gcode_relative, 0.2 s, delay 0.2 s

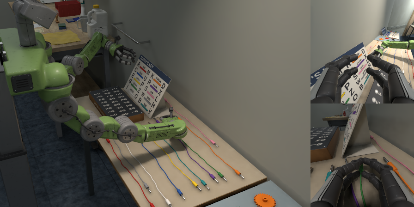R 690 70 27, 22 90 -37, 97 -24 0, 0, tips 18 -2 147, 18 8 147, -18 5 146, -18 -12 147. L 624 381 289, 49 -82 -30, -86 -52 0, 21, tips 18 18 147, 18 -18 147, -18 -18 147, -18 18 146. Base. Camera -111 -1356 1051, 40 78 -49, 89 -45 1

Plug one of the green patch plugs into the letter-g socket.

T1 G91 G1 X-7.4 Y-3.8 Z19.7 A-6.5 B1.1 C5.0 S0.0
T2 G91 G1 X0.0 Y0.0 Z0.0 A0.0 B0.0 C0.0 S20.6
